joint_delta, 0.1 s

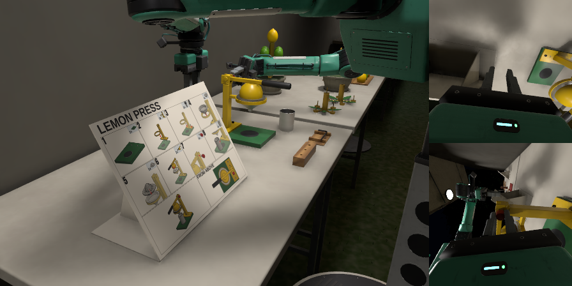R joints 45 18 -54 67 -45 71 -17, 605 46 213, -28 96 -1, 25 6 -97, 18. L joints 88 65 -100 117 -97 79 -110, 498 328 220, 0 0 -100, 30 -95 0, 28. Torso joints 801. Base. Camera -310 1004 500, 67 -63 -39, -69 -73 0

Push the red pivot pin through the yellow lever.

R501495498499498498500490 L500500500500500500500500 B500500500
